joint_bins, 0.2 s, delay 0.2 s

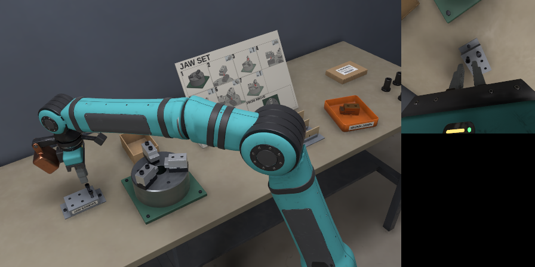R joints -22 16 82 0 82 -34, 767 280 90, 0 -1 -100, -83 56 0, 20. Camera -68 611 858, 56 -55 -62, -74 -67 -7

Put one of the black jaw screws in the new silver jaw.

128 128 128 128 128 128 46
